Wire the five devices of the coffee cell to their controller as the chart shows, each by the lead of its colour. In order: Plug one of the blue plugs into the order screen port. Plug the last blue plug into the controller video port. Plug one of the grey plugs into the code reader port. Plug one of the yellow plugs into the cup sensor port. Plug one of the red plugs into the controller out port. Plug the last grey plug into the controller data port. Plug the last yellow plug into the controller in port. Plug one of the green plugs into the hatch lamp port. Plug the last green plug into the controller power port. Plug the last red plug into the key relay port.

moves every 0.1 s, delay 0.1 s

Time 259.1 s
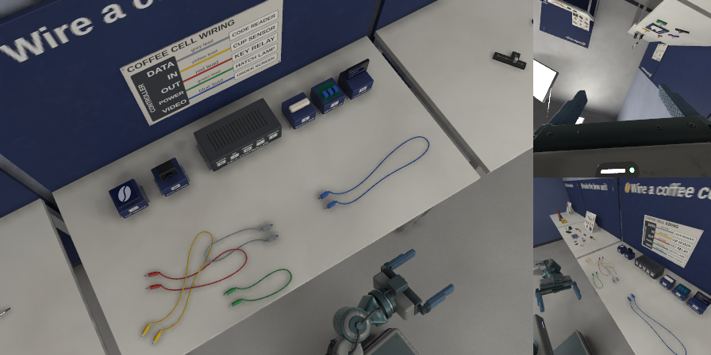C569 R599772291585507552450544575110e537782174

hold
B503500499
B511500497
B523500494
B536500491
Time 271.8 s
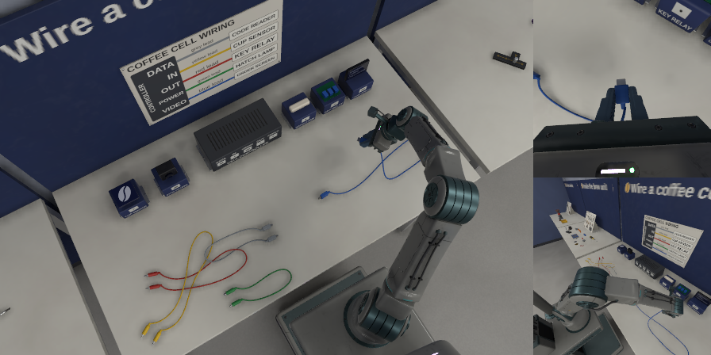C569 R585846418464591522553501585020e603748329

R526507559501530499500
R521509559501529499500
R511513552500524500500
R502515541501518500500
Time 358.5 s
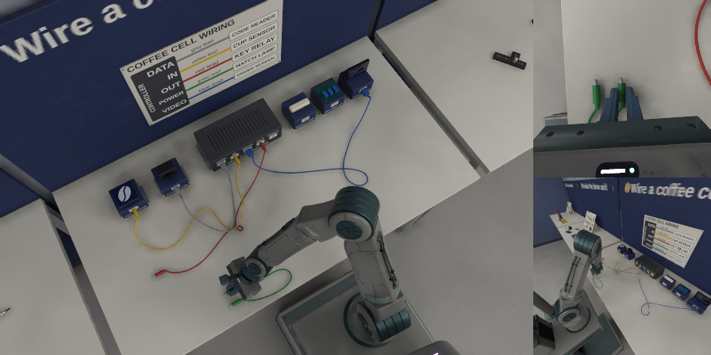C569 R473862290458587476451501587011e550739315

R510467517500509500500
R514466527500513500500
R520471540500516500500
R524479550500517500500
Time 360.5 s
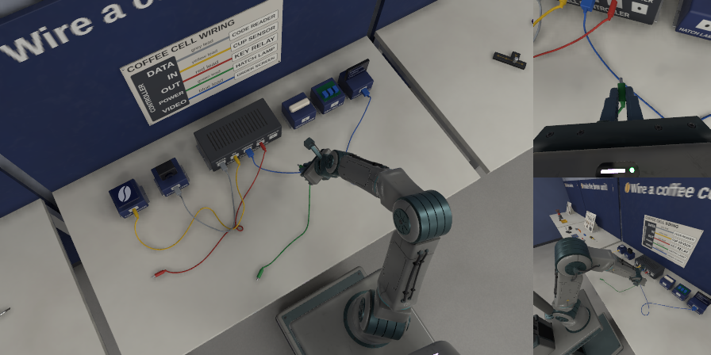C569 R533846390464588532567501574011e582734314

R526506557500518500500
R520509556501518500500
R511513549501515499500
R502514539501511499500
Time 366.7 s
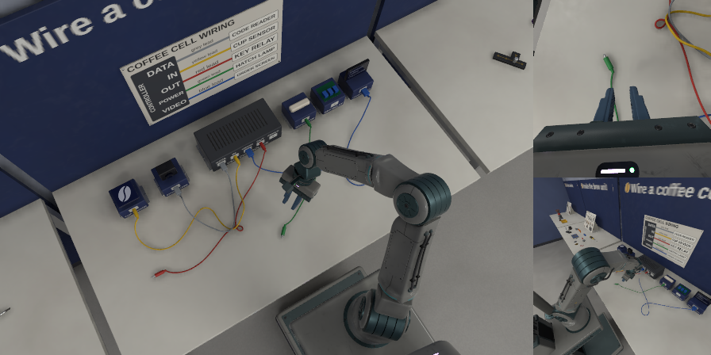C569 R517846349479591464413499550023e584741325

R494510472500476499500
R495510479500484500500
R496509485500490500500
R499506492
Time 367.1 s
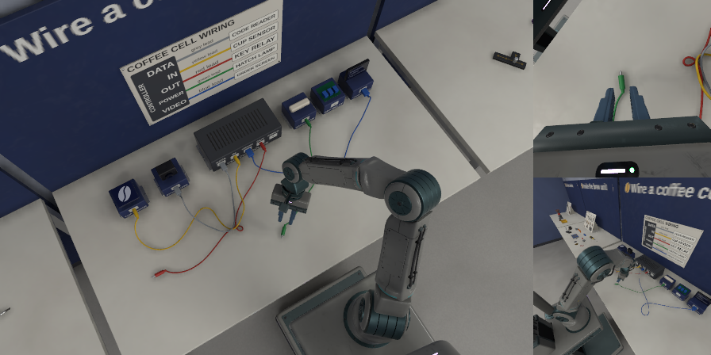C569 R515850340489591460403500525023e581742327

hold
hold
hold
R498513496
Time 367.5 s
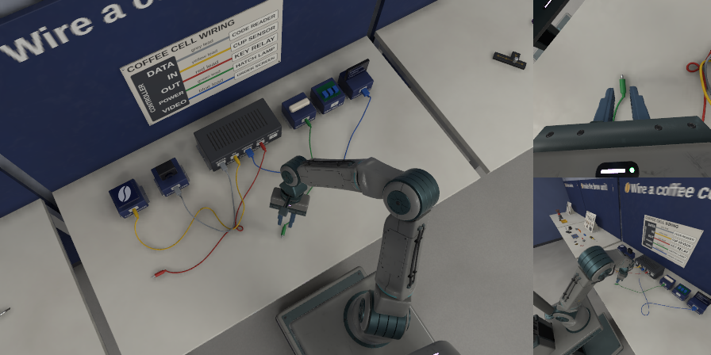C569 R515851339489591460403500525023e581742327

R497525492501499500500
R498528493
R499522498
R500515500
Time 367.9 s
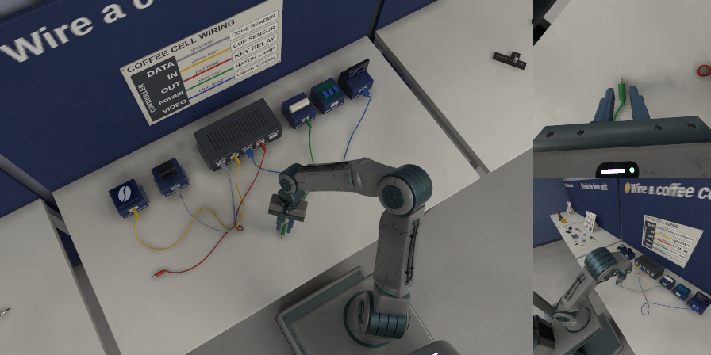C569 R514860337490591460403500524023e578746332

R500510500
R500505500
hold
R500501500
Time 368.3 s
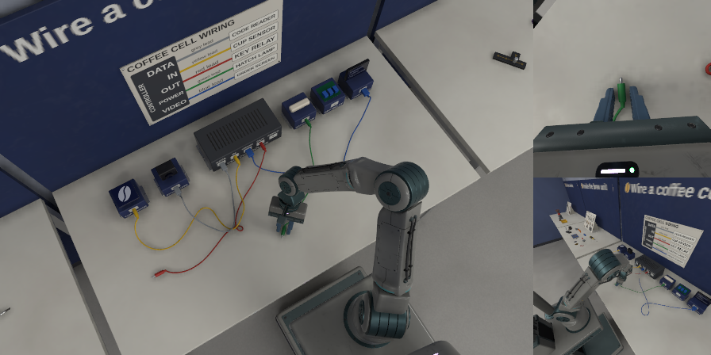C569 R514863337490591460403500524023e577748334

R500501500500500500477
hold
hold
hold
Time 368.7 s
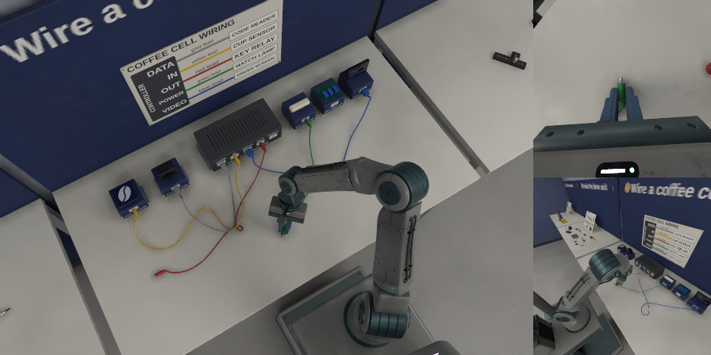C569 R514863337490591460403500524010e577748334

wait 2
R500490502500504500500
R499479505500509500500
R499474509500517500500
R499475513500524500500
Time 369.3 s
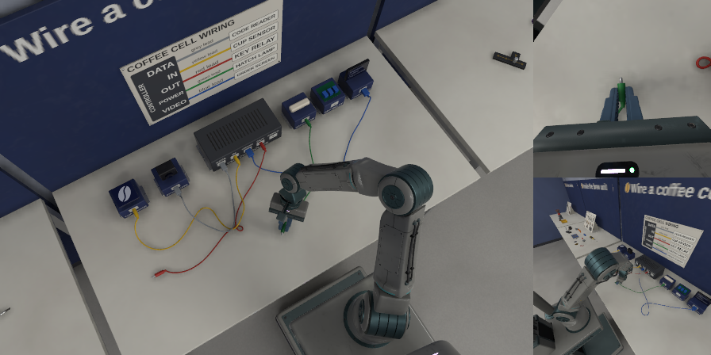C569 R514855340484591463409500540010e580744329

R499477519500530500500
R500479524500533500500
R500484529500534500500
R501488532500533500500
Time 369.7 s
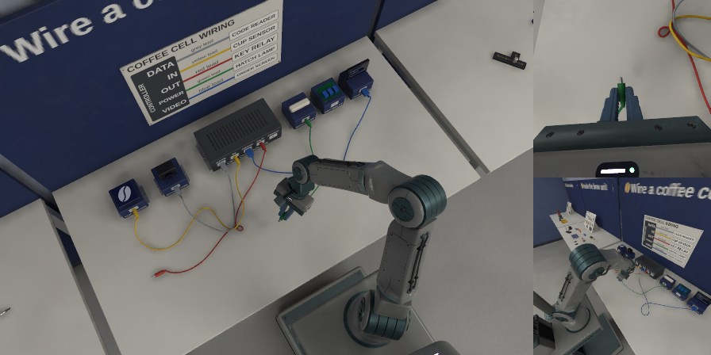C569 R514848348470592473432500574010e583738321

R501492534500533500500
R501495535500533500500
R501498536501533500500
R502500536501534500500
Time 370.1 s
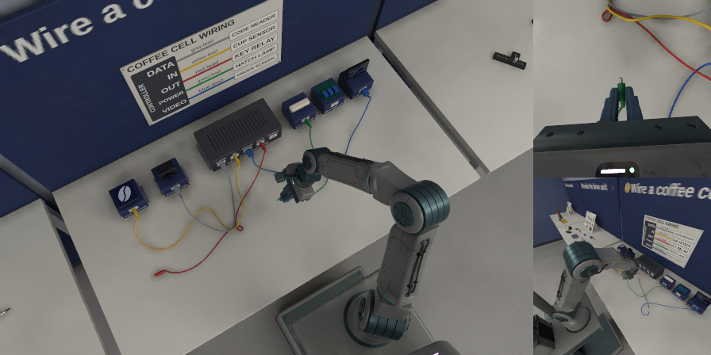C569 R514846363462592490474500597010e582736318

R503501535500534500500
R503501535500533500500
R502502536501533500500
R501503535501534500500
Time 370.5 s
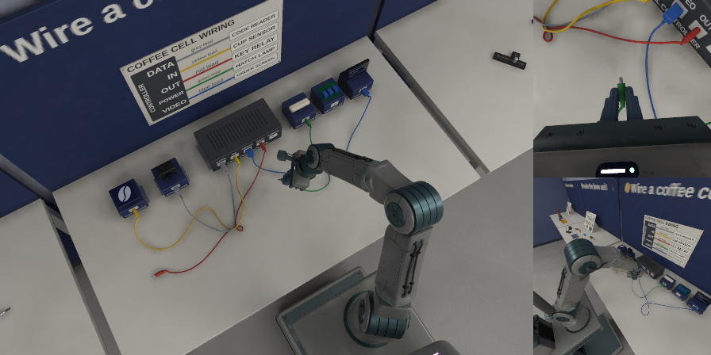C569 R516846378461592509523500597010e577736318

R501505535500534500500
R500506535500533500500
R499508534500533499500
R497509532500533499500
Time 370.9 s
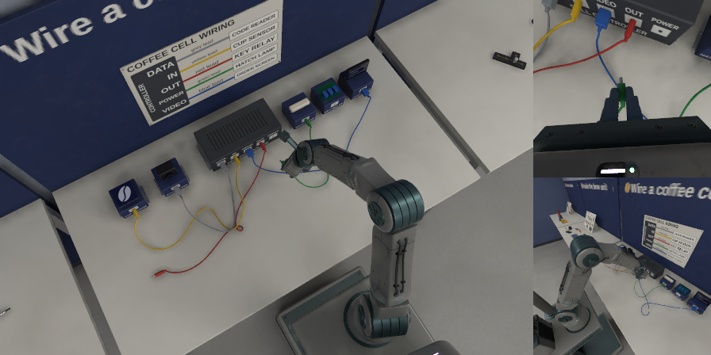C569 R516850394472592527570500571010e566738319

R495510528500528500500
R494511524500522500500
R494511519500513500500
R493509514
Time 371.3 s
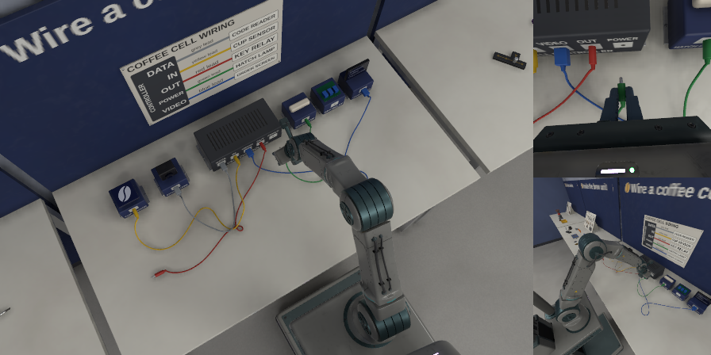C569 R514853403480592533586500551010e553743322

R496506508
hold
hold
R500499499500501500500
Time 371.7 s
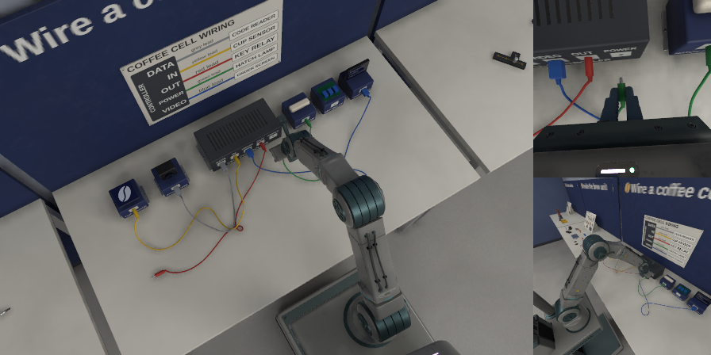C569 R513855405480592534587500550010e552744324

hold
R500500500
hold
hold
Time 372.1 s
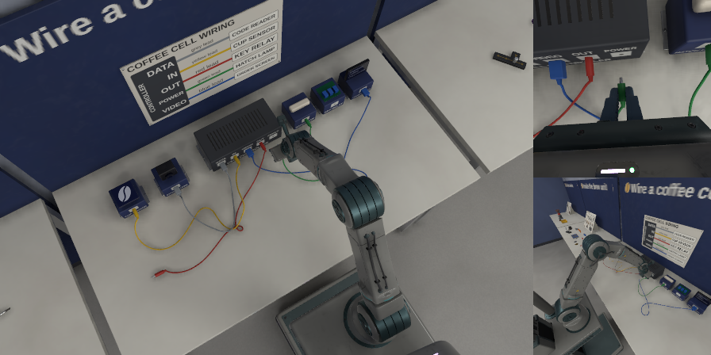C569 R513855405481592534587500549010e552744323

hold
R501500500
hold
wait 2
R497500507501499500500
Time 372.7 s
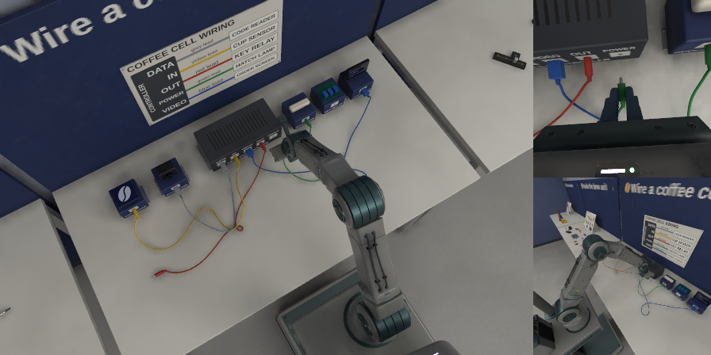C569 R513855405481592534587500549010e552744324

R493500514
R492501517
R492500514
R495500510
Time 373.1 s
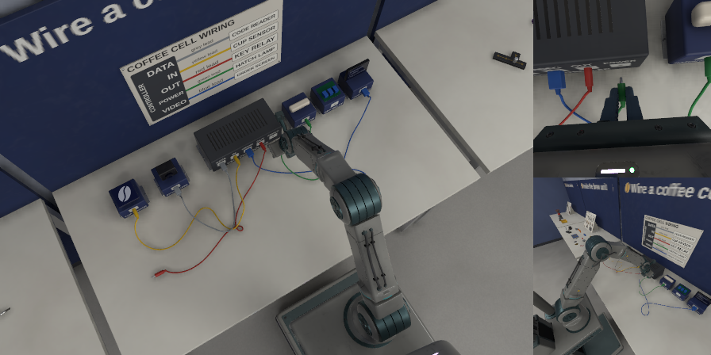C569 R510855411480592534586500550010e550748327

R496500507
R497500505
R497499505
R496499506502500501500
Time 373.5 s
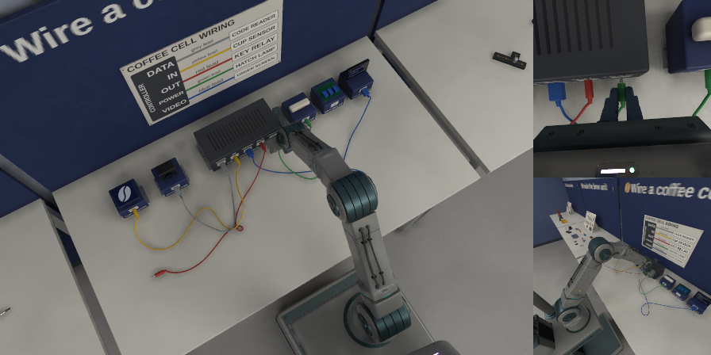C569 R509855413481592534587500550010e549749328

R495500507
R495500508503500502500
R494500510503500502500
R493500511
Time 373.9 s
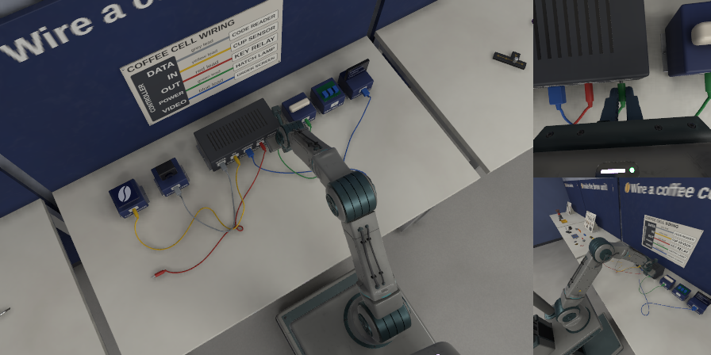C569 R508855414480591535587500550010e549750329

R494500510
hold
hold
hold
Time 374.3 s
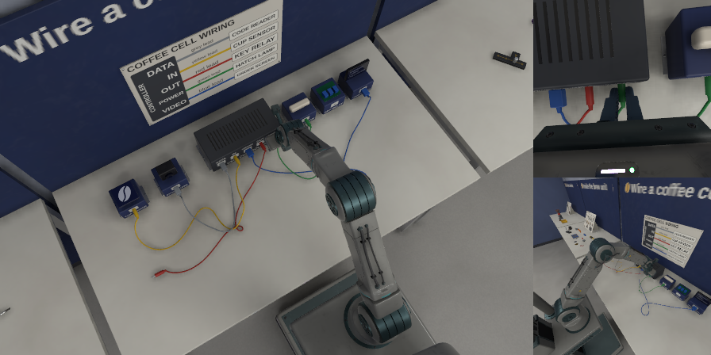C569 R508855415480591535587500550010e549750330

R496500505502500500500
R498500502501500500500
R499500500500500500500
R500500499
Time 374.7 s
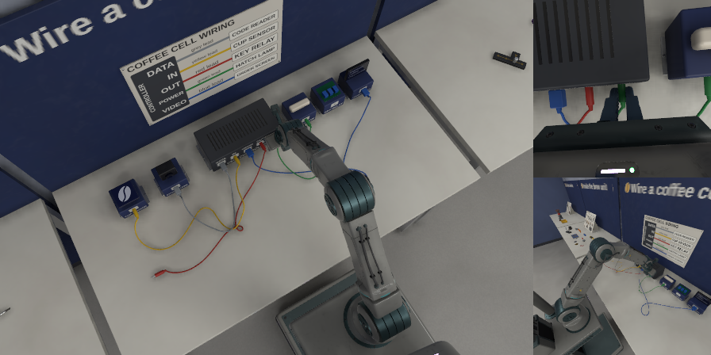C569 R508855415481592535587499550010e548750329

R500500498
hold
hold
R500500498499499500513
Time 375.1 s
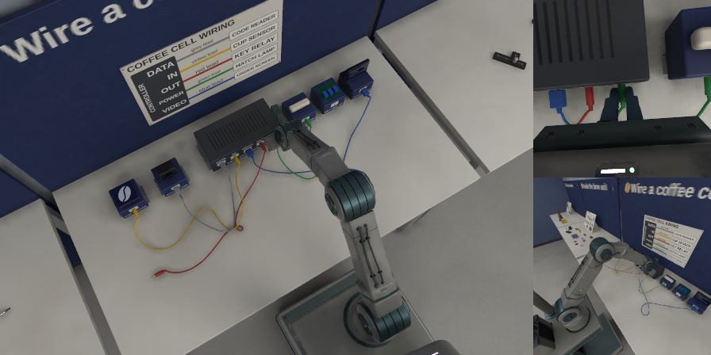C569 R508855415480591535587499550011e548750329

hold
hold
hold
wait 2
R502490493
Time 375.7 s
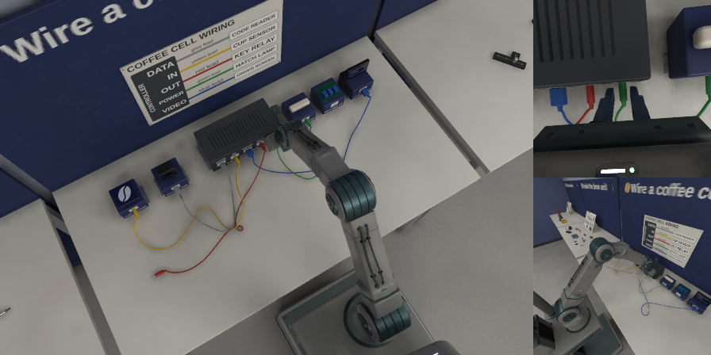C569 R508855415480592534586500551023e549750329

R502481485500499500500
R493477472501495500500
R482481463501490500500
R470486456501485500500
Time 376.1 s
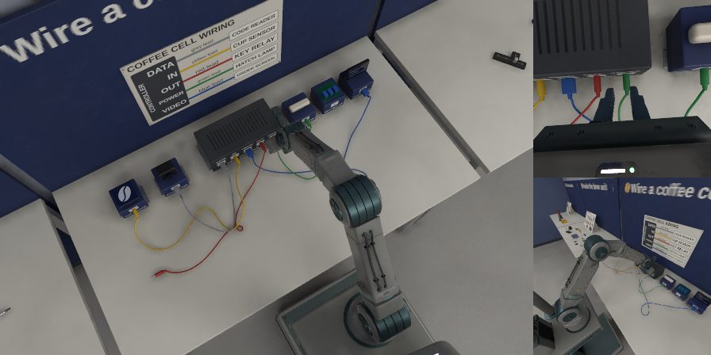C569 R506848407478591534584499555023e551742321

R464490453501481501500
R460495452501480501500
R459498452501480501500
R458499452500480501500
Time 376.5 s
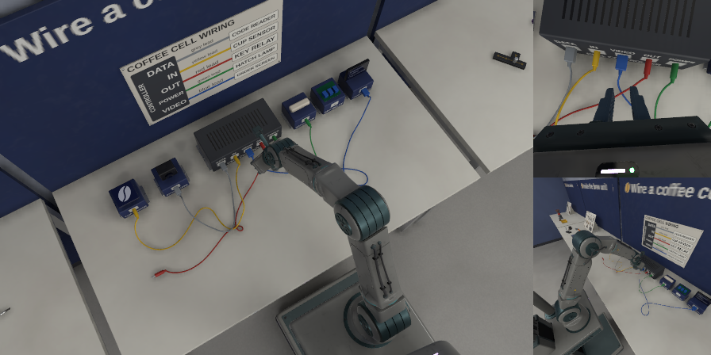C569 R489844385468590528564499577023e552738314

R458499453500480502500
R459499453500480502500
R459499453501480502500
R459499452501480502500
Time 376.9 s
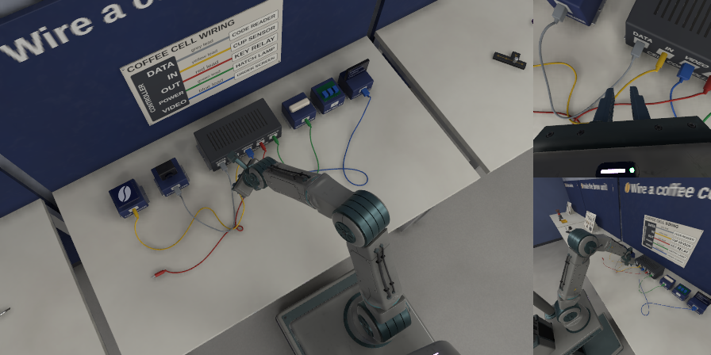C569 R473844368460590519542499591023e550737311

R459500452500480502500
R459499452500480502500
R459499452500480502500
R459499452500479502500
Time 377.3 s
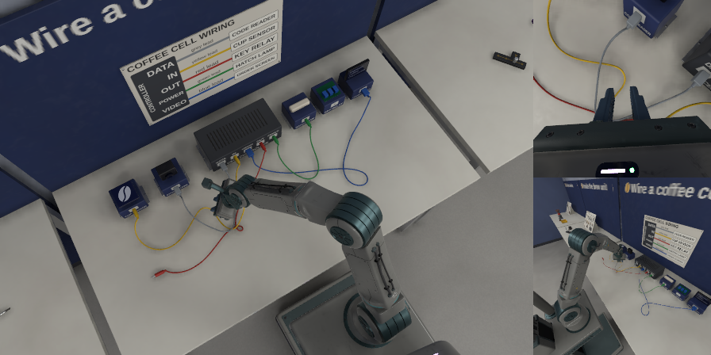C569 R454844345453588506511499599023e545739312

R459499452500480502500
R460500452499480502500
R460502451499480502500
R461505453499480502500
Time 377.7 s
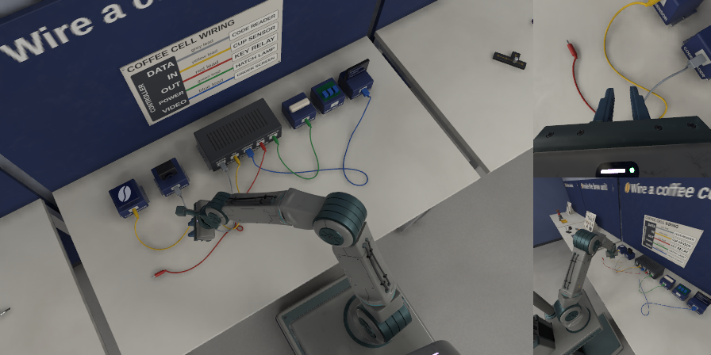C569 R437844325451587491482500598023e537744314

R462507454499481502500
R467509460500483502500
R474512468500486502500
R482512477500491501500
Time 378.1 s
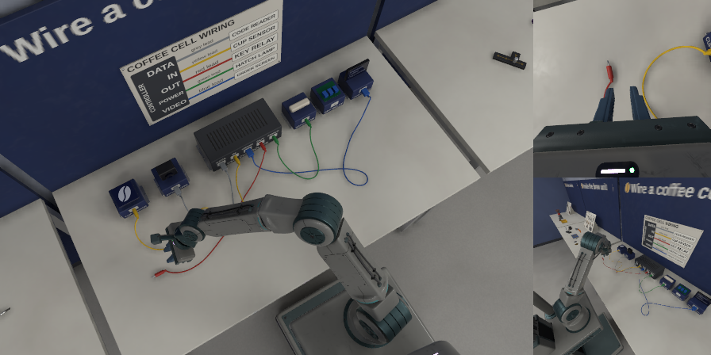C569 R424847310453586480460500592023e526753316

R489510486499496501500
R494505493
hold
R500500500500500500500
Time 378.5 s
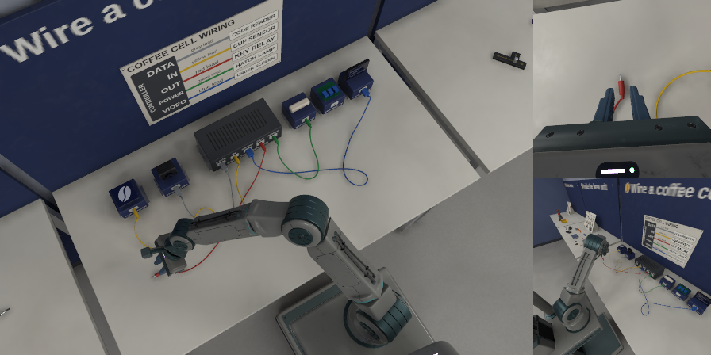C569 R419850305453585477455500589023e523756316

hold
R500502500
R496513497500498500500
R493524494500497500500
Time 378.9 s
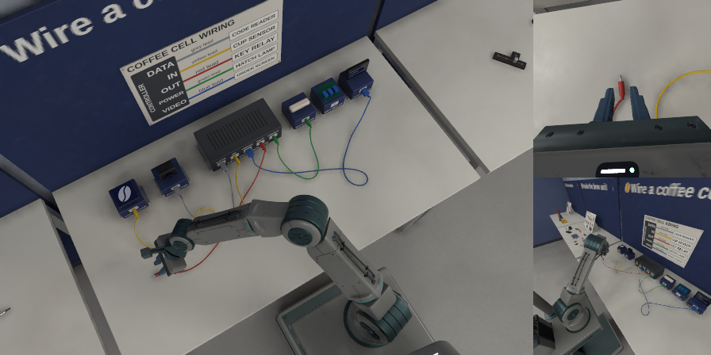C569 R419852304454585476454500589023e522757316

R494527495
R498521498
R500514500
R500510500
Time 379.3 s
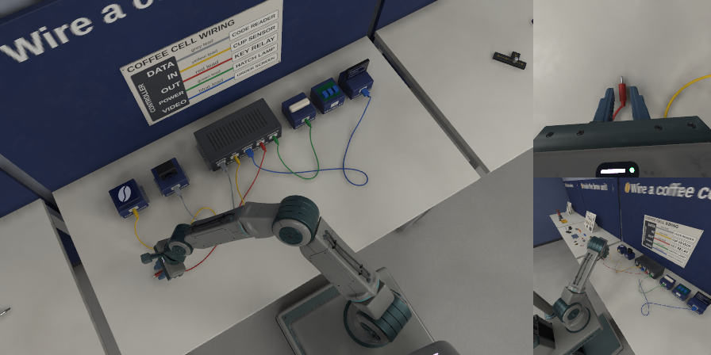C569 R417862303454585475452500588023e518763318

R500506500
hold
hold
R500501500500500500477
hold
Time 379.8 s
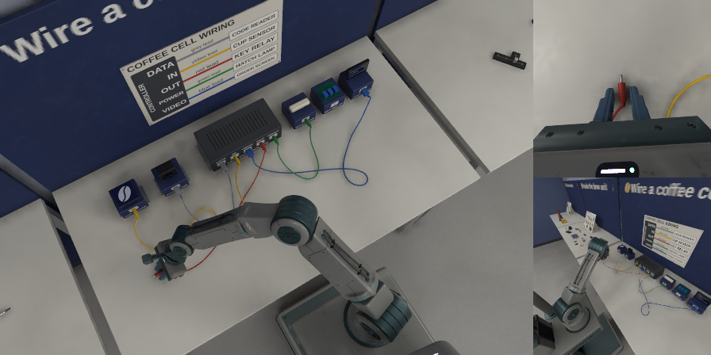C569 R418863303454585475452500588016e517764318

hold
hold
hold
hold
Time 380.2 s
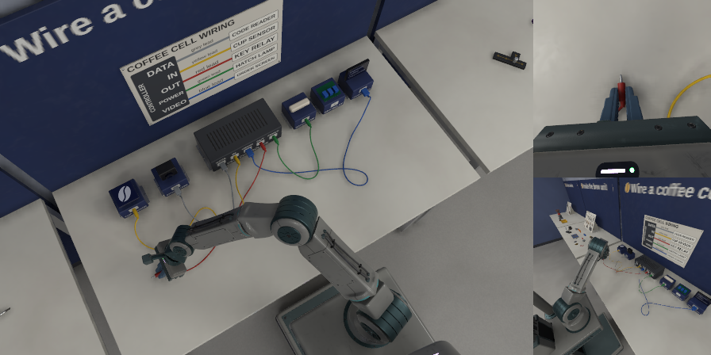C569 R417863303454585475452500588010e517764318

R504489502501501500500
R510477504501503500500
R522469506500506500500
R533471510499509500500
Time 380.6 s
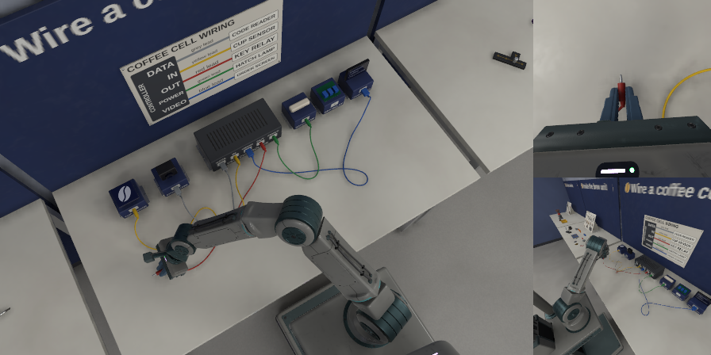C569 R424854305453585478458500591010e523756316

R545476514500511500500
R553483516500512499500
R557490516500512499500
R557494517499512500500
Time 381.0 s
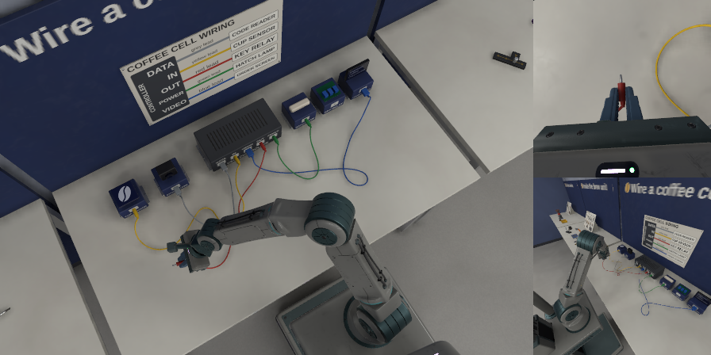C569 R443848310450585486472499596010e540742313

R558497518500512500500
R558498519500513499500
R557499519500513499500
R557499521500513499500
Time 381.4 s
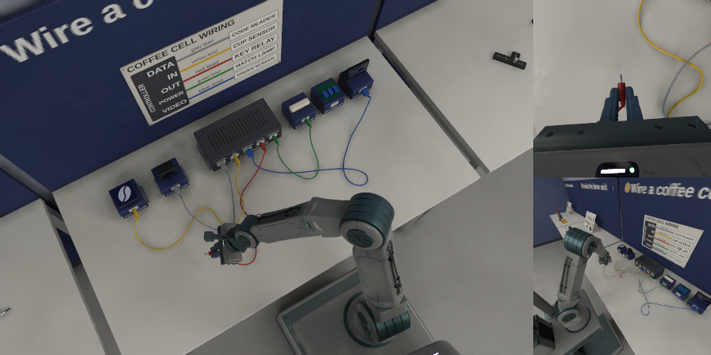C569 R467847318448585496491499600010e558734309

R555499526500512500500
R552499531500512500500
R548499538499513500500
R544499543499513499500
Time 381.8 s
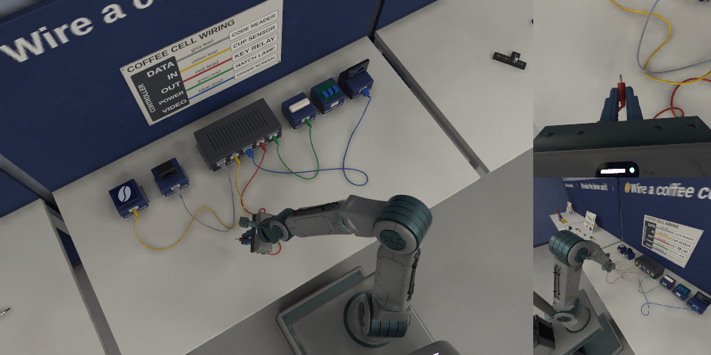C569 R489846330448585505509500600010e575731307

R544500546500513499500
R545500546501513500500
R546500543500513500500e523500497
R546500541500513500500e520500496
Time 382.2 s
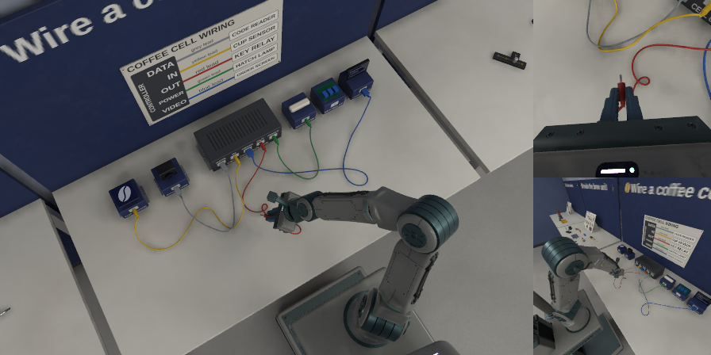C569 R510846350450586515529500596010e586731307

R543500541500513499500e518501499
R542500543500513499500e516503502
R541501546500513500500e512504505
R540500547501513500500e510505507
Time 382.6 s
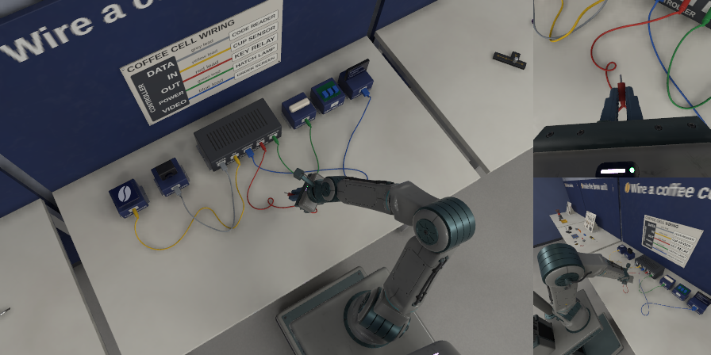C569 R525846366454586523544500590010e593732308

R539500548500513499500
R539500548500513499500
R538500549500513500500
R539500549501513500500
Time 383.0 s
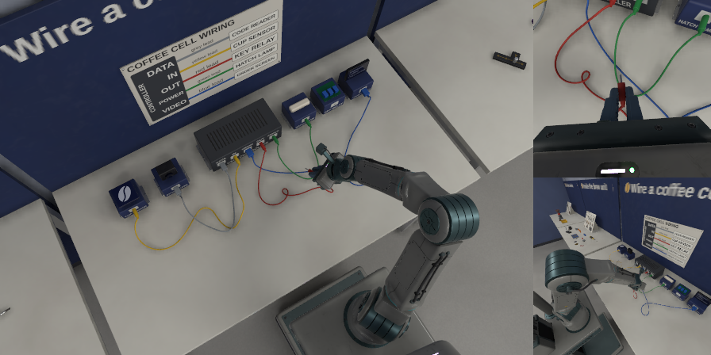C569 R541846386459586531560500580010e597735313

R538500549501513500500
R538501549500513500500
R537501550500513499500
R535503551500513499500
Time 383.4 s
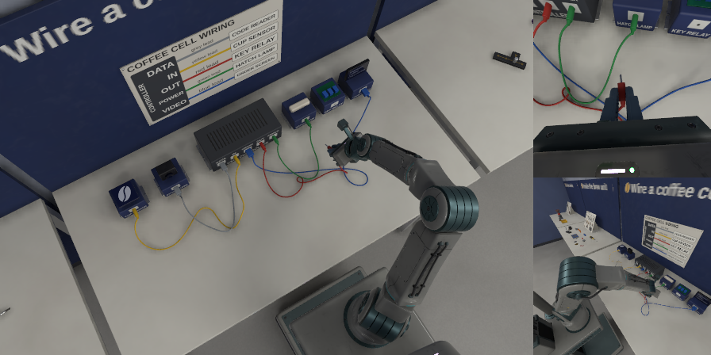C569 R559847409466586538575500566010e599740320

R530505552501513500500
R526509552501512500500
R515512547501510500500
R503514539500508500500
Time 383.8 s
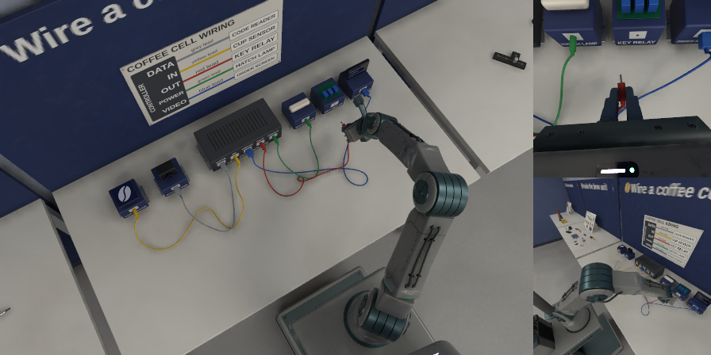C569 R568850428472586543584500554010e597748332

R496513527
R493510517501502499500
R495505508501501500500
hold
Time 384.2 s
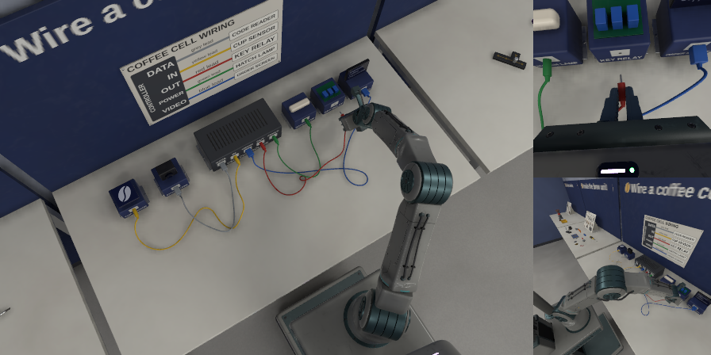C569 R567855436475586544586500550010e593754339

hold
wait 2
R500500500
R499500503
R496500510
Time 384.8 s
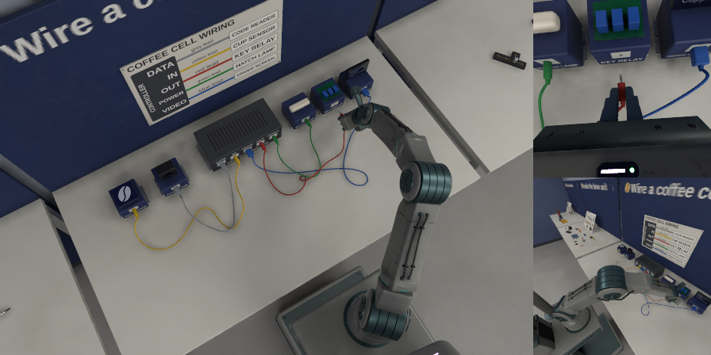C569 R567855436474586544586500550010e593754339

R494501513
R493501513
R494500509
R496499507
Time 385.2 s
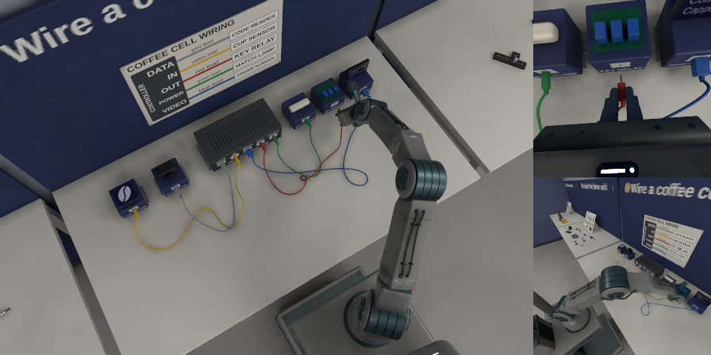C569 R564855441474586544586500550010e591757342

R497499506
R497500505
R496500506501500500500
R495500509502501501500
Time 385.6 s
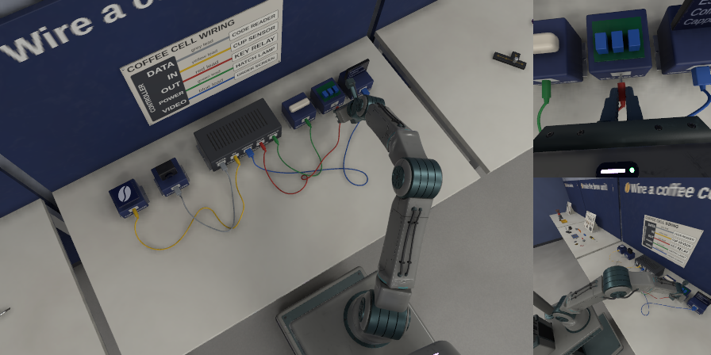C569 R563855444474586544587500550010e590759343

R493500510503500501500
R494500510503500501500
R494500510
R494500511
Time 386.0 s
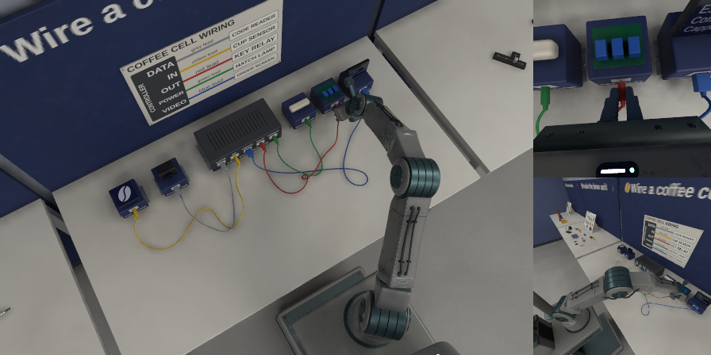C569 R562855446474585546587500550010e589760345

R495500508
hold
hold
hold
R497499505501500501500
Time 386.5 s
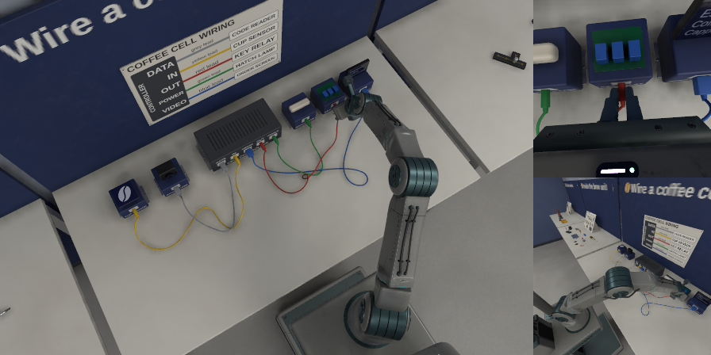C569 R561855446474585545587500550010e589761345

R499499502500500500500
R500499500
R500499499500500500500
R500499498500500500500
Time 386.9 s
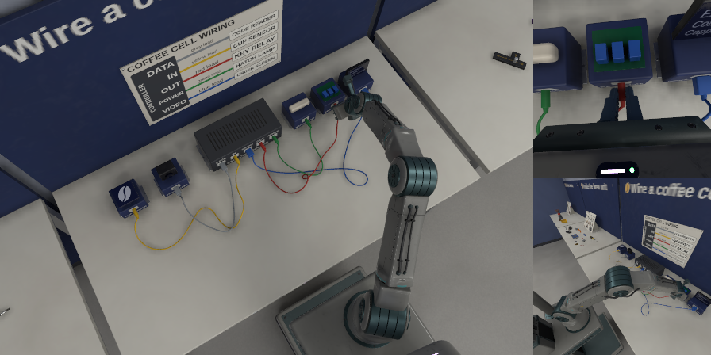C569 R561855446474586545587500550010e589760345

hold
hold
R500499498500500500513
hold
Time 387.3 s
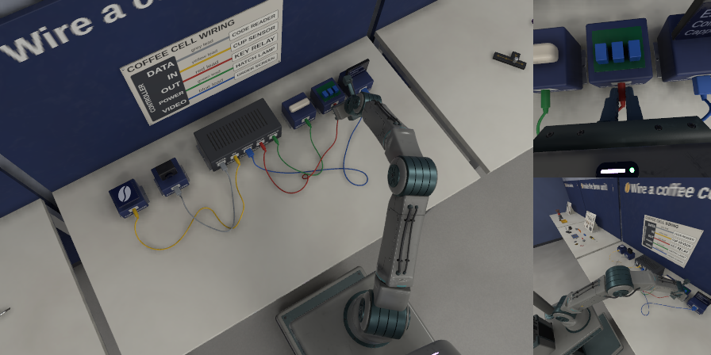C569 R561855446475586545587499550015e588760345

hold
R501500500
hold
hold
